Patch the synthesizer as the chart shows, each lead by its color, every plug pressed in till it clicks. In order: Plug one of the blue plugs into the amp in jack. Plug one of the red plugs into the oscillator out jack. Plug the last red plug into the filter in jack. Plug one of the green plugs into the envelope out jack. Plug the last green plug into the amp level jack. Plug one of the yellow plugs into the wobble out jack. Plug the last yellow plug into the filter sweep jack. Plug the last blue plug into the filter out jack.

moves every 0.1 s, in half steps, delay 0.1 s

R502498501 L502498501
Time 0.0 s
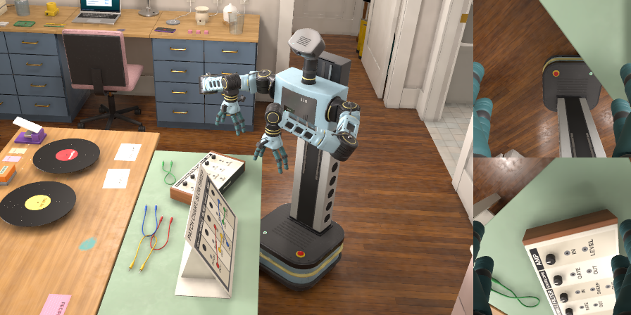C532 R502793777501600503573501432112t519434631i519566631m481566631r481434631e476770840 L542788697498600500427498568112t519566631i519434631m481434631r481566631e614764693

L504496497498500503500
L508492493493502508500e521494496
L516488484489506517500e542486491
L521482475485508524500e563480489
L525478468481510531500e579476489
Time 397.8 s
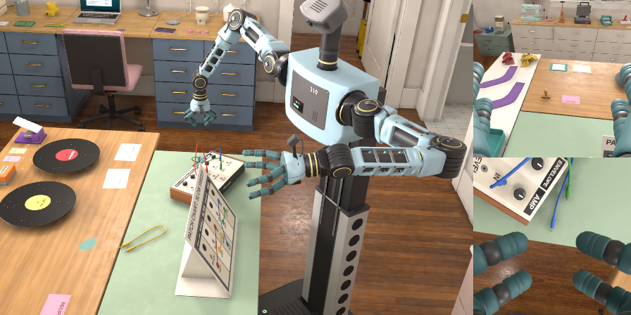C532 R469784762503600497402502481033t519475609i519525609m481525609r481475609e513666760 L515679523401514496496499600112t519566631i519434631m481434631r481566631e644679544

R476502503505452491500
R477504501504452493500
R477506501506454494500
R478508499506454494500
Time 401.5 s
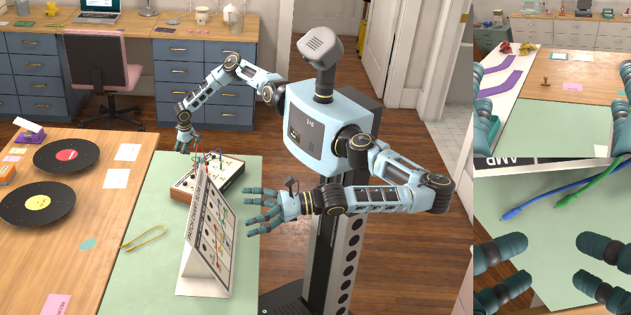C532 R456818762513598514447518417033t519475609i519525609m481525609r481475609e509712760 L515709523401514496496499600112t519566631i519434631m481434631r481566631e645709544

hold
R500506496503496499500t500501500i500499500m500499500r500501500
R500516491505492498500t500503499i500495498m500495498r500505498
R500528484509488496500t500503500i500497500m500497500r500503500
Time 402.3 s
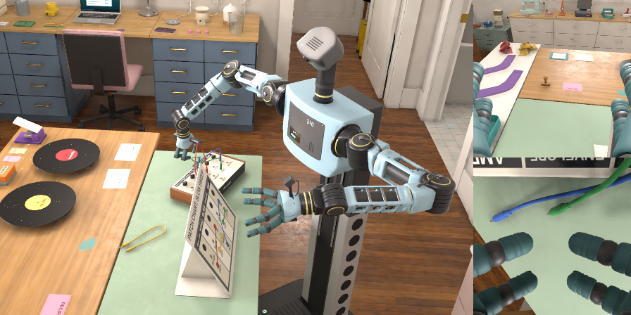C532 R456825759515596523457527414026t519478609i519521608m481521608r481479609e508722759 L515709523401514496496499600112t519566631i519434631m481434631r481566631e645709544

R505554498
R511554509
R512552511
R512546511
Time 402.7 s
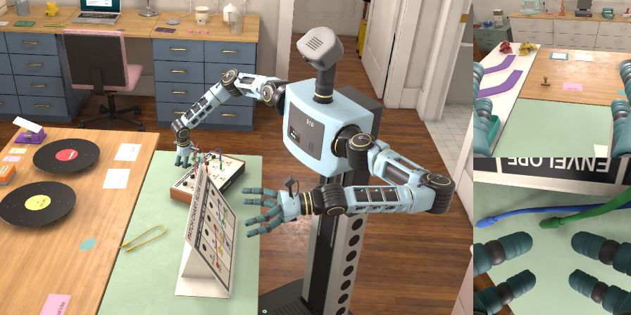C532 R457833759515595526461530413027t519479609i519521609m481522609r481478609e507730756 L515709523401514496496499600112t519566631i519434631m481434631r481566631e645709544

R510536508500500500500
R506522506
R505512503
hold
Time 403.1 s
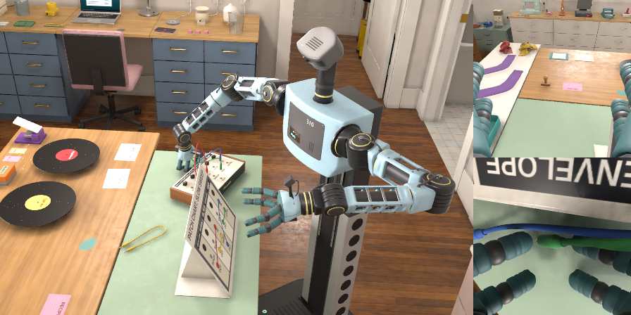C532 R457838760516595526461530413027t519479609i519521609m481522609r481478609e507734755 L515709523401514496496499600112t519566631i519434631m481434631r481566631e645709544

hold
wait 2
Rt500505500i500495500m500495500r500505500
hold
Rt500505500i500495500m500495500r500505500
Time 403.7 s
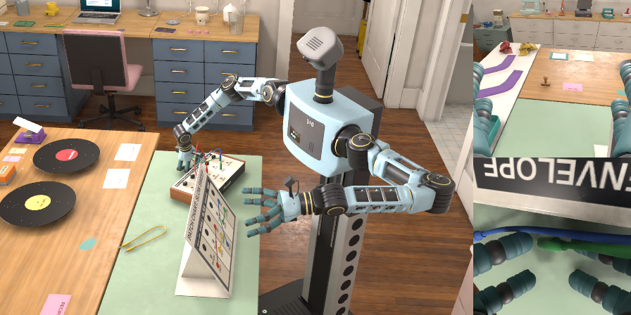C532 R458838760515595526461530413022t519481609i519519609m481519609r481480609e508734755 L515709523401514496496499600112t519566631i519434631m481434631r481566631e645709544

Rt500505500i500495500m500495500r500505500
Rt500505500i500495500m500495500r500505500
Rt500505500i500495500m500495500r500505500
Rt500505500i500495500m500495500r500505500
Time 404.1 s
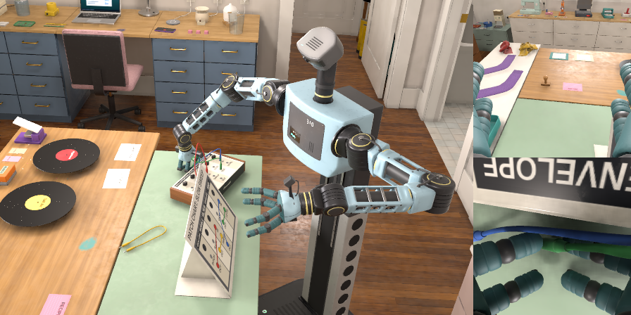C532 R458838760515595526461530413010t519487609i519514609m481514609r481486609e508734755 L515709523401514496496499600112t519566631i519434631m481434631r481566631e645709544

Rt500500499i500501500m500495500r500505500
Rt500499499m500495500r500505500
Rm500495500r500505500
Rt500501499i500498499m500500499r500501499
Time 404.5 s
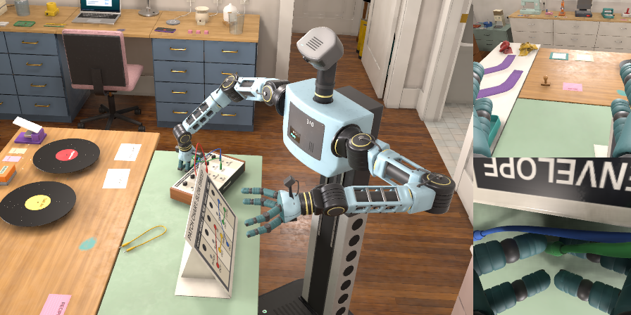C532 R458838760515595526461530413009t519488609i519514609m481508609r481492609e508734755 L515709523401514496496499600112t519566631i519434631m481434631r481566631e645709544

Rt500503499i500495498m500498498r500502498
Rt500504501i500495500m500497500r500503500
Rt500499500i500499500m500499500r500501500
Rt500501498i500498498m500497498r500503498
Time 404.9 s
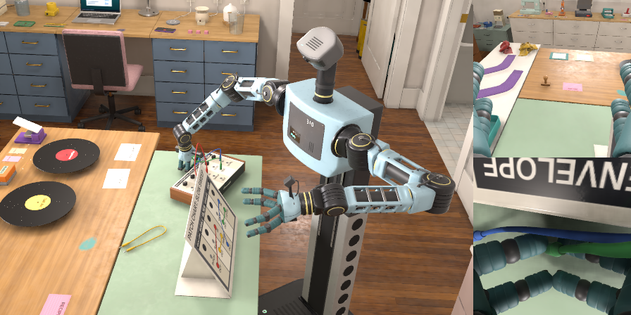C532 R458838760515595526461530413005t519490609i519511609m481507609r481493609e508734755 L515709523401514496496499600112t519566631i519434631m481434631r481566631e645709544

Ri500497497m500496497r500504497
Rt500503498i500496497
Ri500497498m500496497r500504497
hold
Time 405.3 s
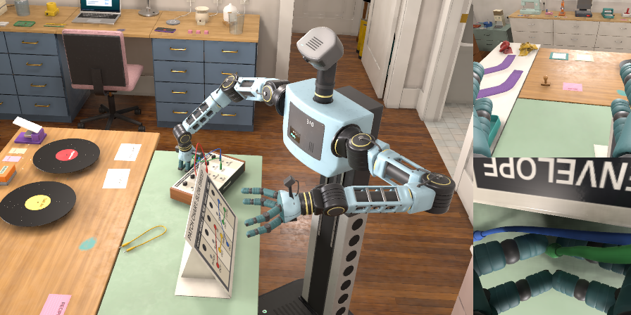C532 R458838760515595526461530413004t519490608i519511608m481506609r481494609e508734755 L515709523401514496496499600112t519566631i519434631m481434631r481566631e645709544

hold
R502498501r500504497
hold
R498496503
R495492504
R488490505496504503500
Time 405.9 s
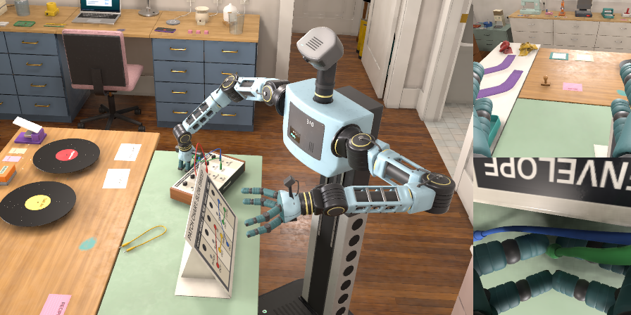C532 R457838760515595526461530413004t519490608i519511608m481506608r481494609e507734755 L515709523401514496496499600112t519566631i519434631m481434631r481566631e645709544

R481492505494508503500
R477494505490510506500
R476498503489512508500
R474500502488514509500
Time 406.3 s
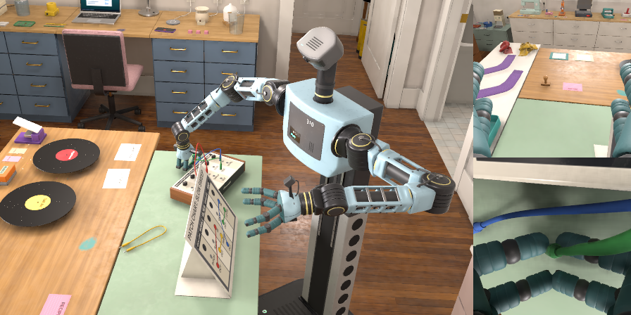C532 R454837761515597522456526414004t519490608i519511608m481506608r481494609e507734755 L515709523401514496496499600112t519566631i519434631m481434631r481566631e645709544

R474500502486516508500
R474500502485516510500
R474498502485516510500
R478500502488514509500
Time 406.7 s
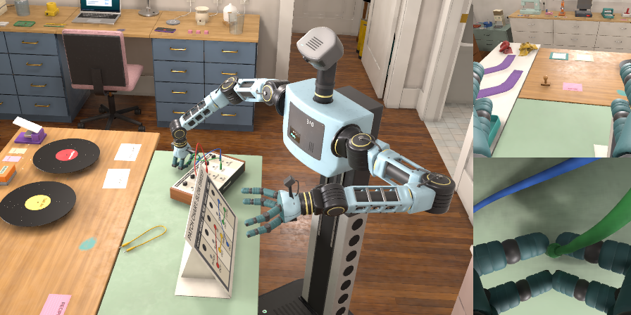C532 R450837761512598514449519416004t519490608i519511608m481506608r481494609e507736754 L515709523401514496496499600112t519566631i519434631m481434631r481566631e645709544

R481498501490510506500
R488498500493506505500
hold
hold
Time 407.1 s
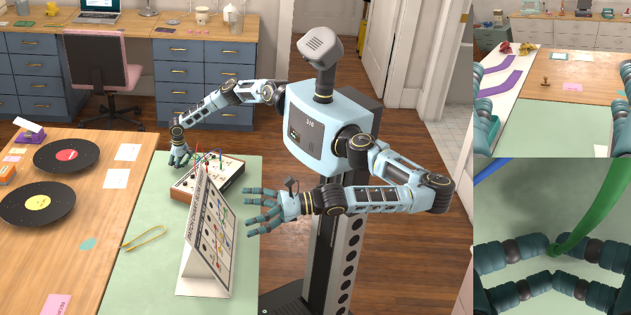C532 R447837761509599508444512418004t519490608i519510608m481506608r481494609e507737753 L515709523401514496496499600112t519566631i519434631m481434631r481566631e645709544

hold
Ri500497499
Rt500501500r500504498
Ri500500501m500498499r500503499
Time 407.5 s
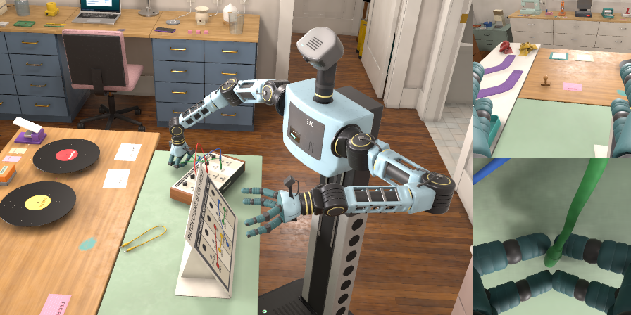C532 R447837761509599508444512418001t519492607i519508607m481506608r481494609e507737753 L515709523401514496496499600112t519566631i519434631m481434631r481566631e645709544

hold
Rm500497499
hold
hold
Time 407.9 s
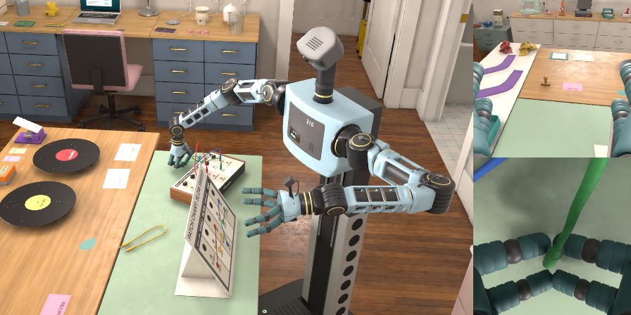C532 R447837761509599508444512418001t519492608i519509608m481506609r481494609e507737753 L515709523401514496496499600112t519566631i519434631m481434631r481566631e645709544

R502502501
R502504501
R502508501
R502510501
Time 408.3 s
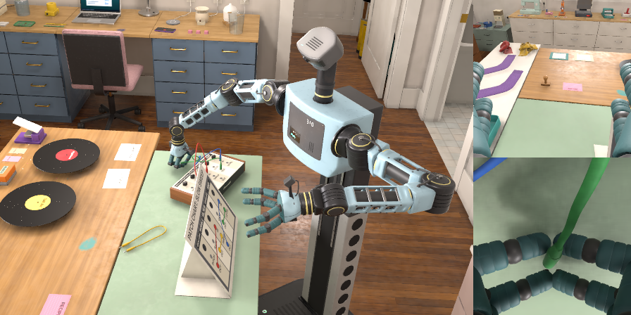C532 R447838761509599508444512418001t519492608i519509608m481506609r481494609e507738753 L515709523401514496496499600112t519566631i519434631m481434631r481566631e645709544

R502510501
R500508500
R500506500
hold
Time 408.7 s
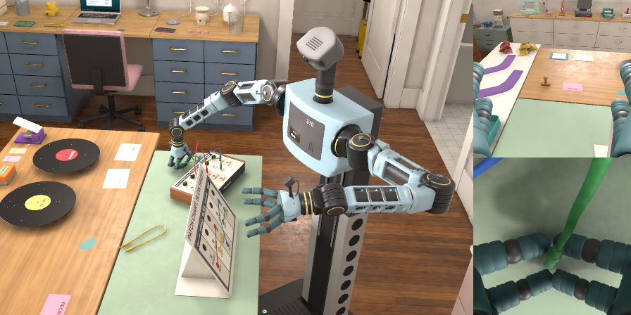C532 R447839761509599508444512418001t519492608i519509608m481506609r481494609e506739752 L515709523401514496496499600112t519566631i519434631m481434631r481566631e645709544

hold
hold
hold
hold
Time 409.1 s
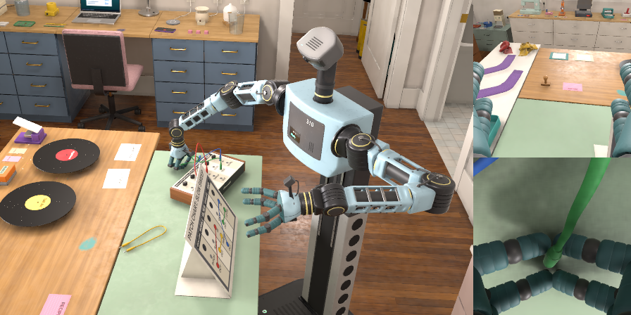C532 R447840761509599508444512418001t519492608i519509608m481506609r481494609e506740751 L515709523401514496496499600112t519566631i519434631m481434631r481566631e645709544

hold
Rt500498501i500502500m500500499r500500499
Rt500492502i500508501m500508500r500492500
Rt500487501i500512501m500515500r500485500
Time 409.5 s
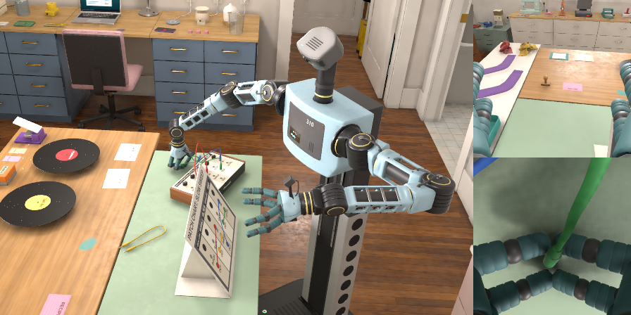C532 R447840761509599508444512418006t519489609i519511608m481508609r481492609e506740751 L515709523401514496496499600112t519566631i519434631m481434631r481566631e645709544

Rt500489501i500511501m500514500r500485500
hold
Ri500504500
Rt500499500
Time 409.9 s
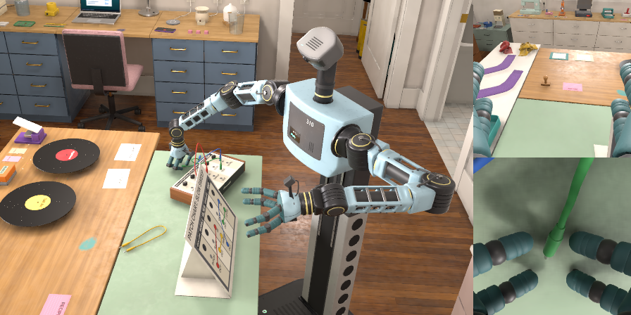C532 R447840761509599508444512418027t519478609i519521609m481521609r481478610e506739751 L515709523401514496496499600112t519566631i519434631m481434631r481566631e645709544

hold
hold
R506496497499504497500t500501499i500498499m500498499r500502499
R511494492499508497500t500503498i500495498m500495498r500505498
R514490487497512494500t500501499i500498499m500498499r500502499
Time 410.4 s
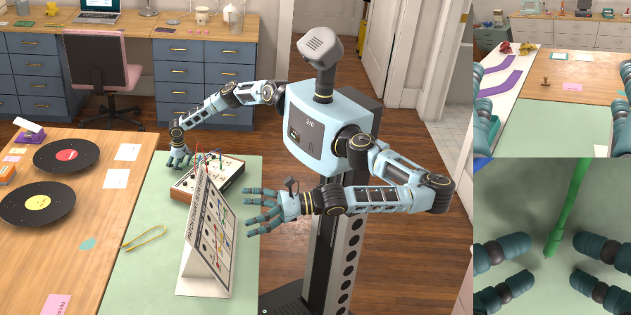C532 R447839761510599508443512419026t519479608i519521608m481520609r481479609e506739752 L515709523401514496496499600112t519566631i519434631m481434631r481566631e645709544

R519486483497516494500t500500501i500500501m500501501r500500501
R522484480495520493500t500500501i500501501m500502501r500499501
R526484478494522490500
R525484480494522490500
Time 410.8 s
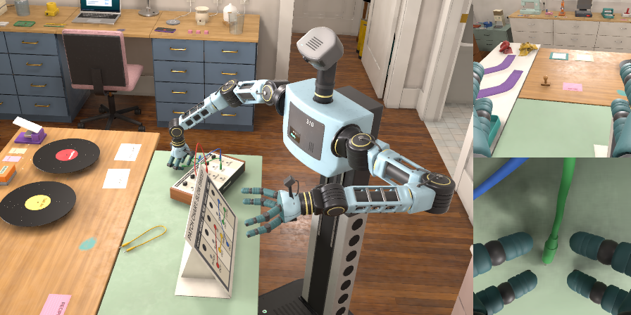C532 R450838758513599505437512423025t519479609i519520609m481521609r481479609e507737753 L515709523401514496496499600112t519566631i519434631m481434631r481566631e645709544

R523484479494520490500
R521486482495518493500
R517488486496514495500
R512492491497510496500
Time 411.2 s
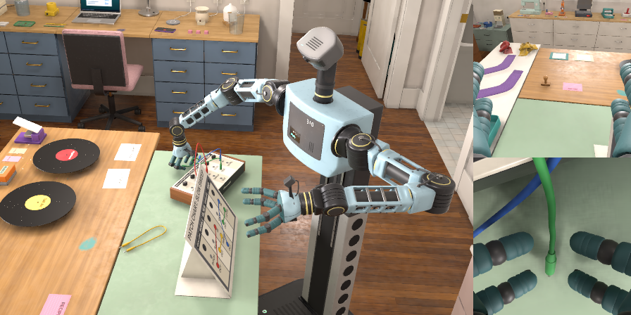C532 R453836755518598501430514430025t519479609i519520609m481521609r481479609e507735754 L515709523401514496496499600112t519566631i519434631m481434631r481566631e645709544

hold
hold
R503498499498500499500
hold
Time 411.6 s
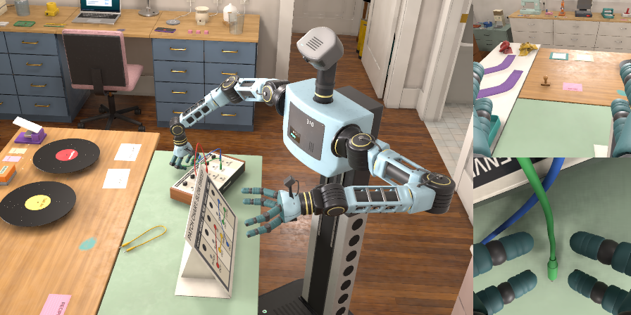C532 R454835754519598500428514432025t519479609i519520609m481521609r481479609e507735755 L515709523401514496496499600112t519566631i519434631m481434631r481566631e645709544

hold
hold
Rt500505500i500495500m500495500r500505500
hold
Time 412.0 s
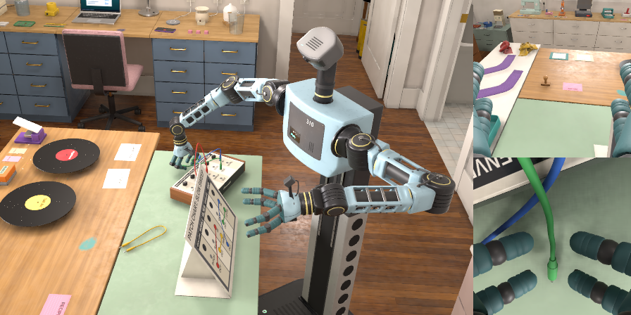C532 R454835754520598499428514432023t519481609i519520609m481520609r481480609e507735755 L515709523401514496496499600112t519566631i519434631m481434631r481566631e645709544

Rt500505500i500495500m500495500r500505500
Rt500505500i500495500m500495500r500505500
Rt500505500i500495500m500495500r500505500
Rt500505500i500495500m500495500r500505500
